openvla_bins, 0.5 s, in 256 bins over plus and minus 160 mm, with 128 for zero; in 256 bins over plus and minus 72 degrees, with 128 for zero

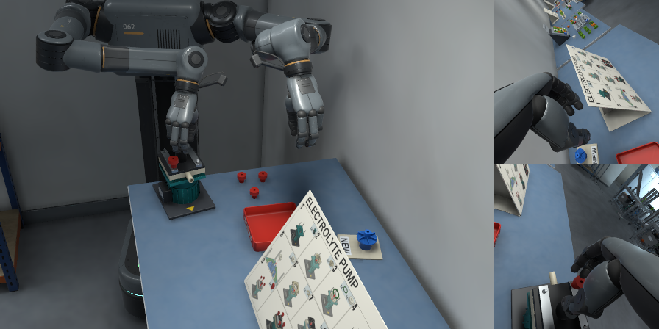R -164 -59 1554, -2 81 58, -30 55 -78, 41, tips 17 18 123, 26 75 124, 6 76 124, -13 40 66. L 118 -65 1309, -1 81 58, -35 -55 76, 33, tips 16 -22 124, 26 -72 125, 6 -72 125, -13 -41 67. Base. Camera 1066, 2 -82 -58

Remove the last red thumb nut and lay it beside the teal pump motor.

106 146 123 128 137 134 108 128 128 128 128 128 128 128 128 128 128 128 128 128 128 128 128 128 128 89 128 128 128 128 128 128 128 128 128 128 128 128 128 128 128
